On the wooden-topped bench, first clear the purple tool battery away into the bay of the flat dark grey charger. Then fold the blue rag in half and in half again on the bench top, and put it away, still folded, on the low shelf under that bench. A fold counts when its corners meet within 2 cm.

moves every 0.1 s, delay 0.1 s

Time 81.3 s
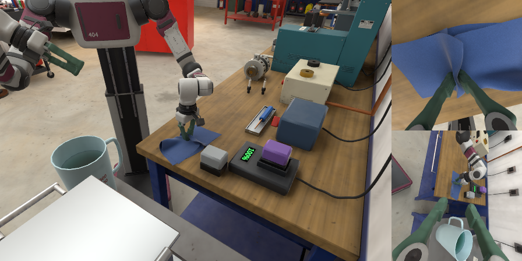C536 R413568420576563517560444443040e347581434 L493644432499600500435499424004e498598491

L500484501497502503500
L500484502497502503500
L500490501
L500497500500501501500
hold
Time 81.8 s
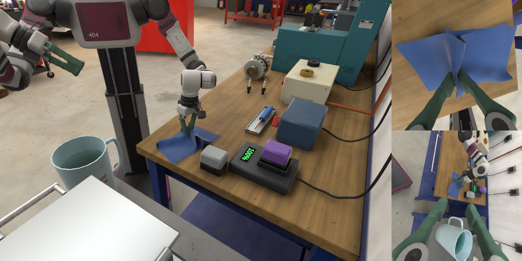C536 R413568419576563517560444443040e347581434 L494638433495600496433493426004e502596493

hold
L500500500
hold
hold
L500501502
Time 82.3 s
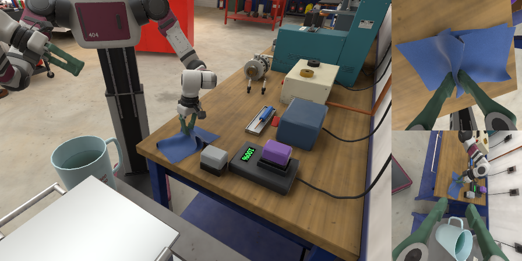C536 R413568419576563517560444443040e347581434 L494638432494600497432494427004e502596493

L500501501
hold
hold
hold
hold
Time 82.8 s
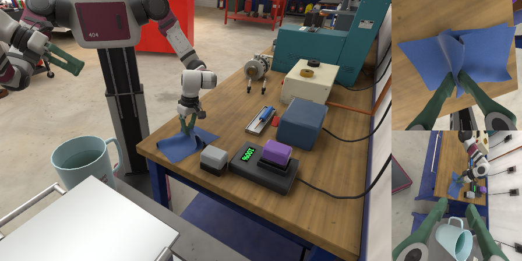C536 R413568419576563517560444443040e347581434 L494638433494600497432494427004e502596493

hold
hold
hold
hold
hold
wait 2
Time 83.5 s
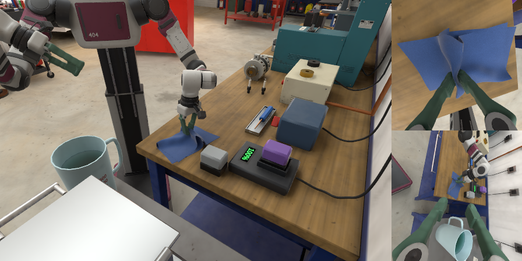C536 R413568419576563517560444443040e347581434 L494638433494600497432494427003e502596493

hold
hold
hold
hold
hold
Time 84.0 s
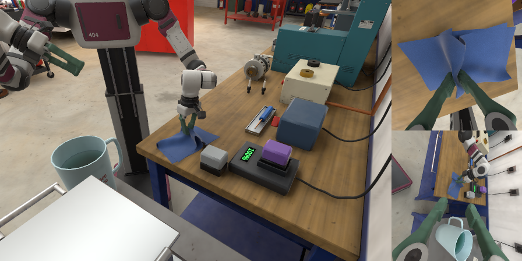C536 R413568419576563517560444443040e347581434 L494638433494600497432494427004e502596493

hold
hold
hold
hold
hold
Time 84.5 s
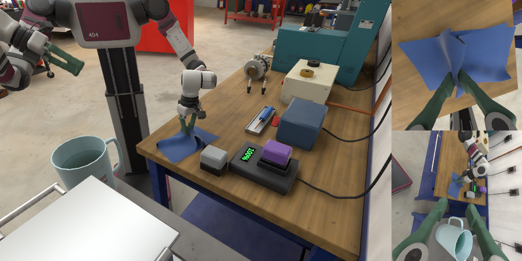C536 R413568419576563517560444443040e347581434 L494638433494600497432493427003e502596493

hold
hold
hold
hold
hold
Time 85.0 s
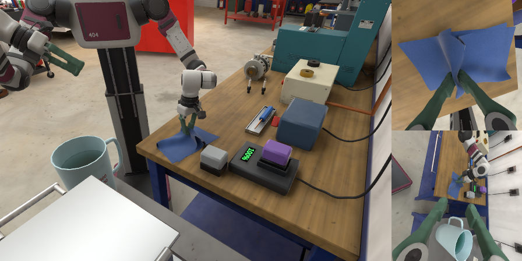C536 R413568419576563517560444443040e347581434 L494638433494600497432494427004e502596493

hold
hold
hold
hold
hold
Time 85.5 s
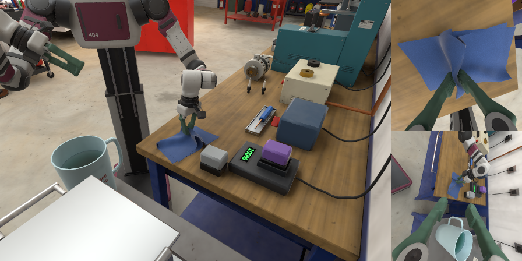C536 R413568419576563517560444443040e347581434 L494638433494600497432494427003e502596493

hold
hold
hold
hold
hold
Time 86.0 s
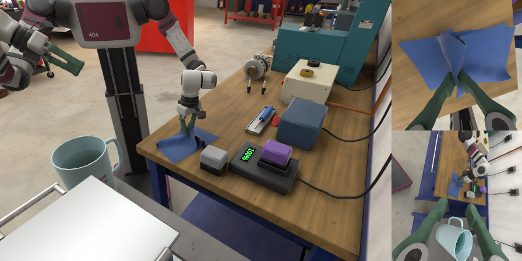C536 R413568419576563517560444443040e347581434 L494638433494600497432493427003e502596493

hold
hold
hold
hold
hold
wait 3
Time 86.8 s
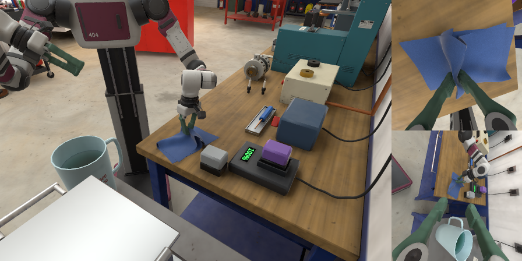C536 R413568419576563517560444443040e347581434 L494638433494600497432493427003e502596493

hold
hold
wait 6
L500492501499500501500
L500483502498501502500
L501478504497502503500
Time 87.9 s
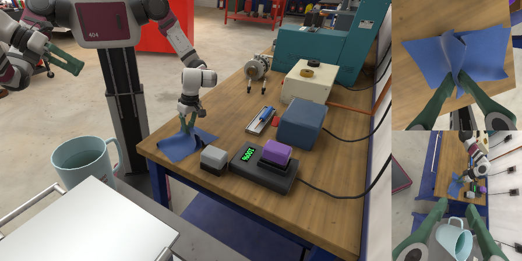C536 R413568419576563517560444443040e347581434 L494635433493600496432492427003e503596493

L501476504497503503500
L501474506497504503500
L502470507496505504500
L502467510496506505500
L502466513497508505500
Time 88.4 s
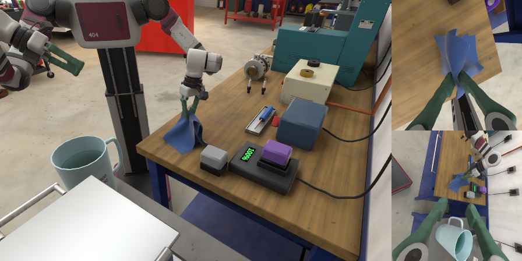C536 R413568419576563517560444443040e347581434 L494620436486598489428483433003e512589496

L503469514497508504500
L504473514497508504500
L503480513497507506500
L502485512496506508500
L502490511496506508500
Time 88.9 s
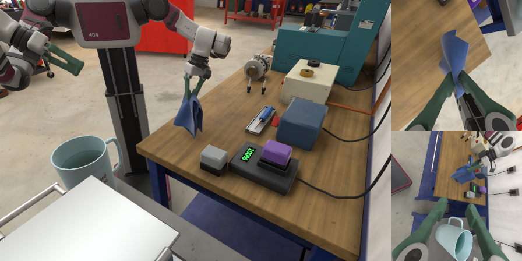C536 R413568419576563517560444443040e347581434 L496605444474595485421470446003e525574506

L502493509497505506500
L502496505498502504500
hold
hold
hold
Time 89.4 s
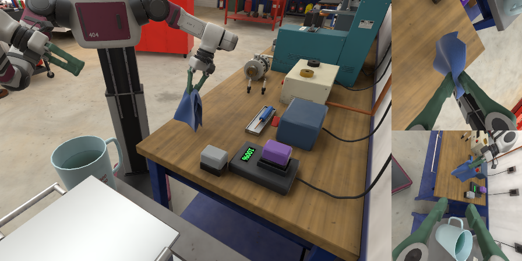C536 R413568419576563517560444443040e347581434 L497603447467593483421463451003e528569511

hold
hold
L500500499
hold
hold
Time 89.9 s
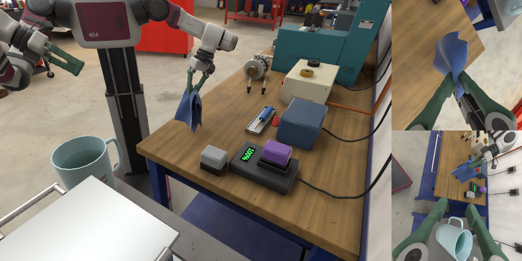C536 R413568419575563517560444443040e347581434 L497603447467593483421463451003e528570511

hold
L499500501500501500500
hold
L500500500
hold
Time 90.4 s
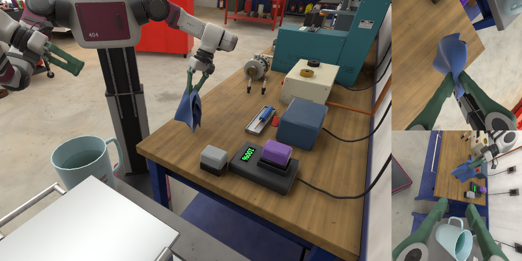C536 R413568419576563517560444443040e347581434 L497603447467593484421463451003e528570511

hold
hold
hold
hold
hold
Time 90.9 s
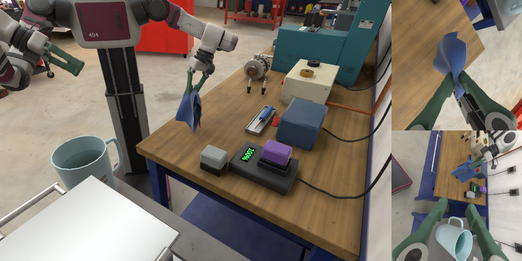C536 R413568419576563517560444443040e347581434 L497603447467593484421463451003e528570511

hold
hold
hold
hold
hold
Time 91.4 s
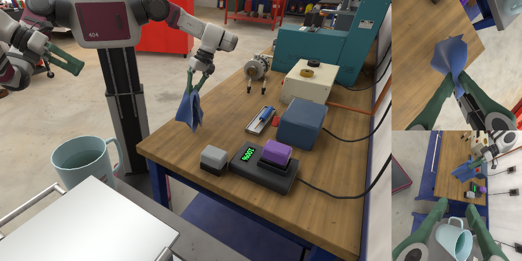C536 R413568419576563517560444443040e347581434 L497603447467593484421463451003e528570511

hold
hold
hold
hold
hold
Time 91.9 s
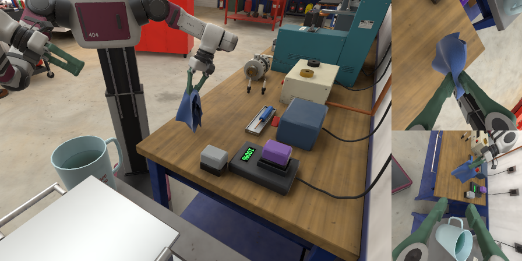C536 R413568419576563517560444443040e347581434 L497603447467593484421463451003e528570511

hold
hold
hold
hold
hold
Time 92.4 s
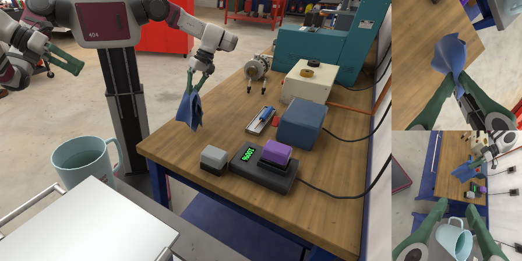C536 R413568419576563517560444443040e347581434 L497603447467593484421463451003e528570511

hold
hold
hold
hold
hold
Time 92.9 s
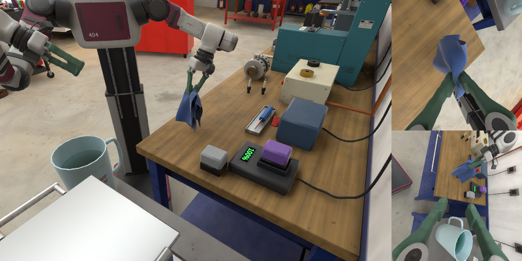C536 R413568419576563517560444443040e347581434 L497603447467593484421463451003e528570511

hold
hold
hold
hold
hold
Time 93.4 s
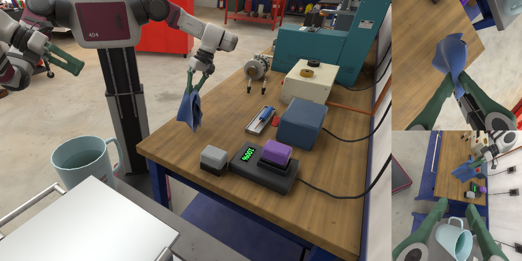C536 R413568419576563517560444443040e347581434 L497603447467593484421463451003e528570511

hold
hold
hold
hold
hold
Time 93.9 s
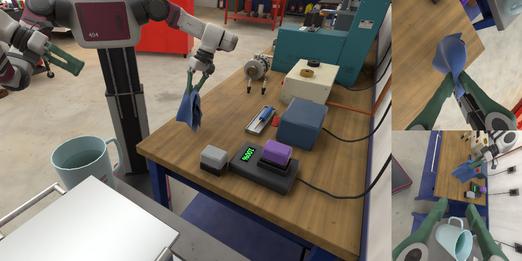C536 R413568419576563517560444443040e347581434 L497603447467593484421463451003e528570511

hold
hold
hold
hold
hold
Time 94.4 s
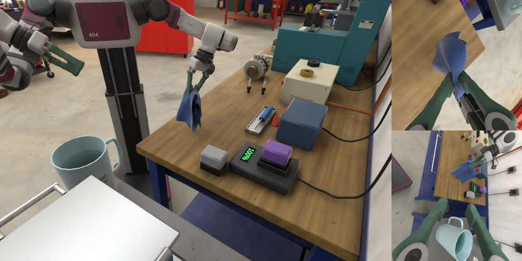C536 R413568419576563517560444443040e347581434 L497603447467593484421463451003e528570511

hold
hold
hold
hold
hold
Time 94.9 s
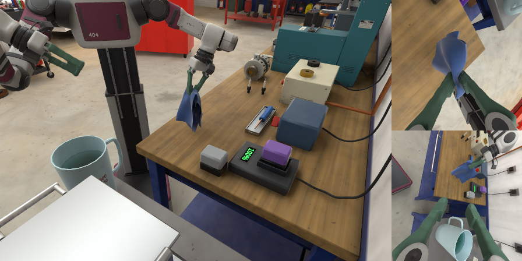C536 R413568419576563517560444443040e347581434 L497603447467593484421463451003e528570511

hold
L504504503500500501500
L508510505499500502500
L510512506499500502500
L511513507499500502500
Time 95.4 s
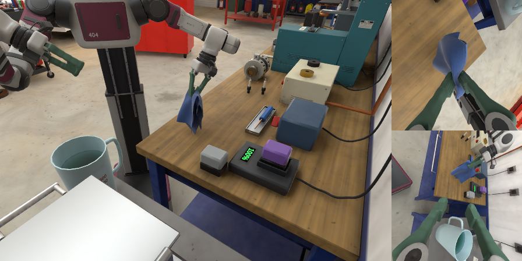C536 R413568419576563517560444443040e347581434 L499606448465592483421461452003e528570513

L512515508499500503500
L513516508499501503500
L514518509499501503500
L515520510499500503500
L516521510498500503500
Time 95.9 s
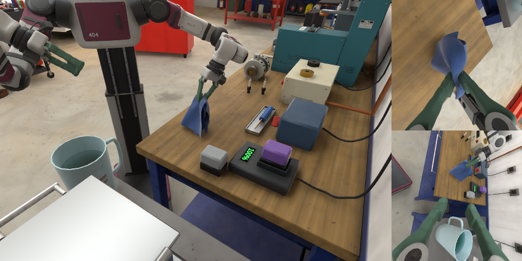C536 R413568419576563517560444443040e347581434 L506615453459590482423456453003e527570521

L518521511498500503500
L518522511498500503500
L517522511498500502500
L516521511499499501500
L515520509499499501500
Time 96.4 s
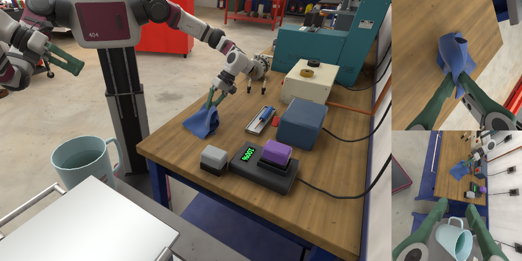C536 R413568419576563517560444443040e347581434 L516627459454586479426450455003e525573527

L514519509498500501500
L513518508498500501500
L511516507499499501500
L510514506499499500500
L509513506499499500500
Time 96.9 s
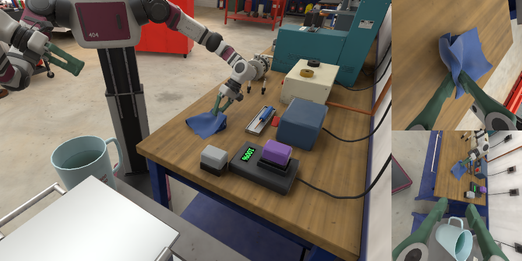C536 R413568419576563517560444443040e347581434 L524637463452584476428446456003e523577527

L508511505
L505506503499500500500
hold
hold
hold
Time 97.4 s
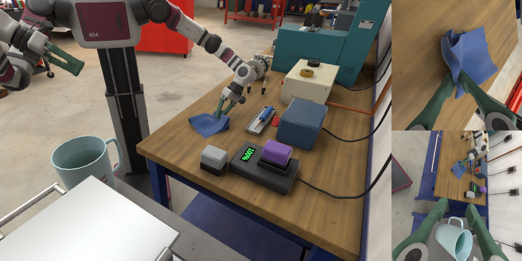C536 R413568419575563517560444443040e347581434 L526641465452584474428445456003e522579527

hold
hold
L499492498502497501500
L498484496503494502500
L497481495504493502500
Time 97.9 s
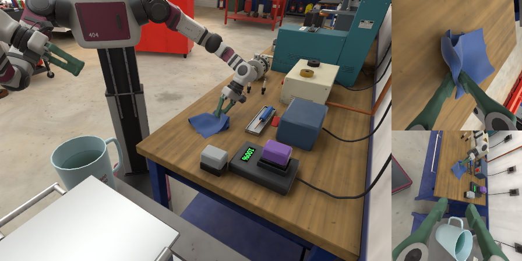C536 R413568419575563517560444443040e347581434 L526637464452584474431446452003e523577528

L497481494504493502500
L498479493504493503500
L499479492504492503500
L500478492505490503500
L500477491506489503500
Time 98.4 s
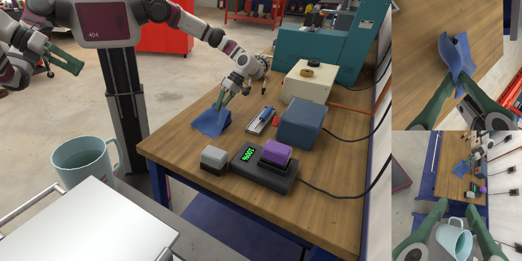C536 R413568419576563517560444443040e347581434 L525626460453584474443448437003e526570527

L501476489507487504500
L502475488508485505500
L503474486509483505500
L504474485510481505500
L505475484510481505500
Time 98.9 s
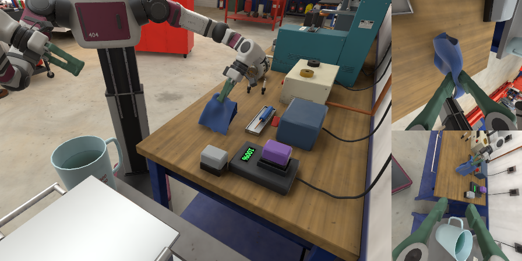C536 R413568419576563517560444443040e347581434 L526612453454585473469457415003e530564522

L505477483510481505500
L505481483510481505500
L505485483510480505500
L505489484510481505500
L505492485509483505500
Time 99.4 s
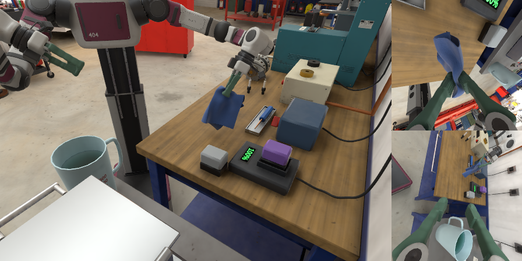C536 R413568419576563517560444443040e347581434 L529602444455585473504471404003e531562514

L506493485509484504500
L506494486509484503500
L506495487507485503500
L506496488506487503500
L506497489506488503500
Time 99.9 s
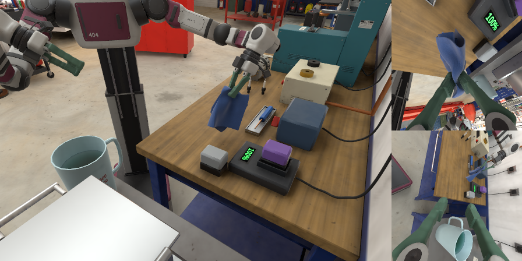C536 R413568419575563517560444443040e347581434 L533599436456586473534488407003e530562504

L505498490506489503500
L505498490506490503500
L504499491505491502500
L503499495
L501499499501498500500
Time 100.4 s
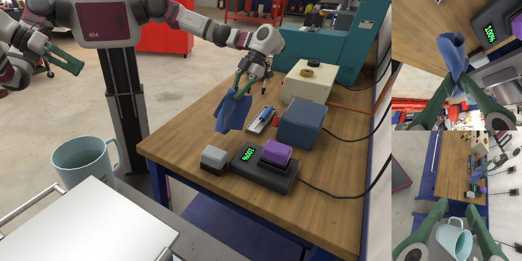C536 R413568419575563517560444443040e347581434 L535598431457586474551500414003e529562495

hold
hold
hold
L500500500
hold
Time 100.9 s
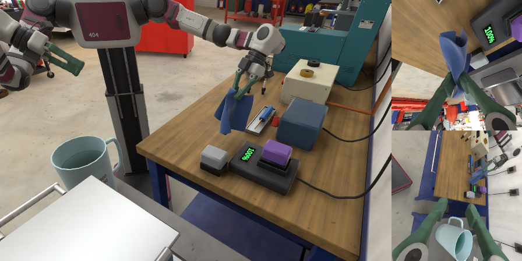C536 R413568419575563517560444443040e347581434 L535598431457586474552500415003e529561495

hold
hold
hold
hold
hold
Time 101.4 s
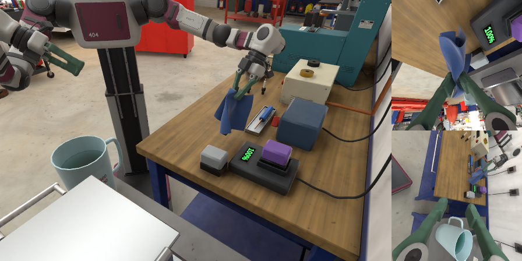C536 R413568419576563517560444443040e347581434 L535598431457586474552501415003e529561495

hold
hold
hold
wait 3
R500503500503500498510 L492502497496509498500
R501506499506500497500 L483504495492519497500
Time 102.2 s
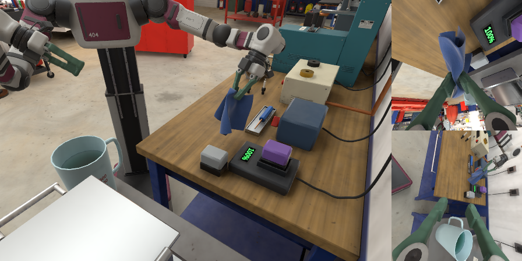C536 R413568419576563517560444443040e347582434 L535598431457586474550499414003e528562495

R502508498507500497500 L478504493490524496500
R502508498507500497500 L476504493489527495500
R502509499507501496500 L475504493488528495500
R502510499508501495500 L475503494488528495500
R502511498509501495500 L475502495488527495500
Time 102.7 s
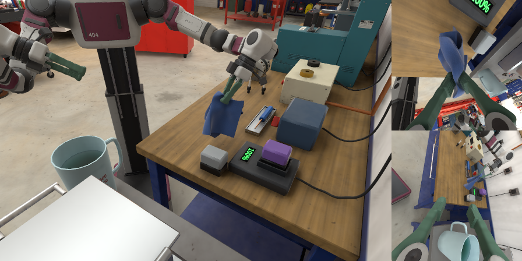C536 R415573418580554525556448435050e348587438 L522601427453586479503478403003e525567492

R502512498509501496500 L476501495487527495500
R503512498509501495500 L476502496487528496500
R503512498509502495500 L476501496487528496500
R502513498509502496500 L476500496486527496500
R502514498509502495500 L476500497486527496500
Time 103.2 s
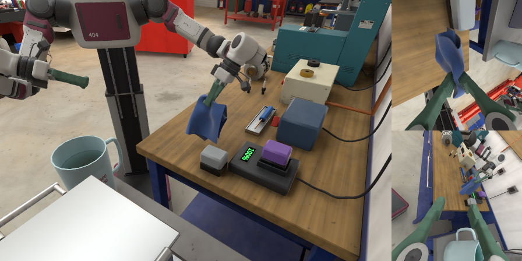C536 R416579417585543532550455426050e349591442 L510602425451586483456459420003e522571489

R501515498509503495500 L476500498486527496500
R501515498509503496500 L476499498486526497500
R502515498509503496500 L476499498486526497500
R501516499509503496500 L477499499485527496500
R501516499509504496500 L477498499485527496500
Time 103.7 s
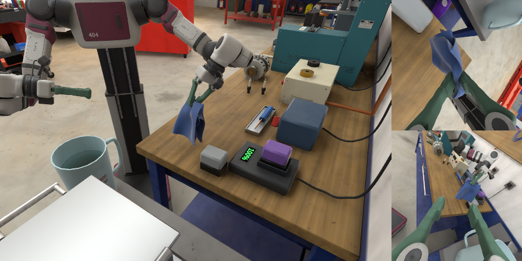C536 R417587416590529534543465416050e350596448 L496602423450585485422448466003e518576486

R501517499509504496500 L477497500485526497500
R500517499509504496500 L478497500484526497500
R501517499509504496500 L478497500484526497500
R501518500509504496500 L478497501484526497500
R500517501508504497500 L478496501484526497500
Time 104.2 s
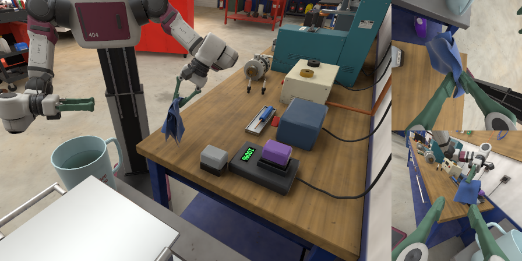C536 R417597415594515531534478409050e351601454 L484600423449585486416453525003e514581484

R500518502508505498500 L478496502484525496500
R500518501508505497500 L478495502484525496500
R500516502507504497500 L478495503483525497500
R500514501506504498500 L479495503483525497500
R500513501505503499500 L480495503483525496500
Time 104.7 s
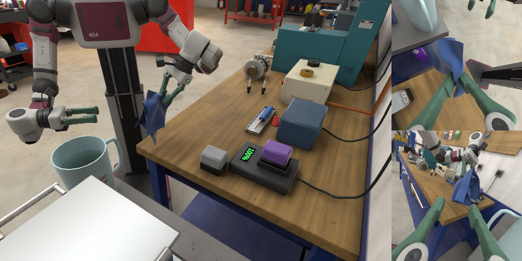C536 R417606416597505525525491404050e352604460 L471598424448584484438475575003e509585481

R500511502505502499500 L480494503483525496500
R499511502505503499500 L483494502485521497500
R499510502504503499500 L487495502489516498500
R500506501 L493498502494509499500
hold
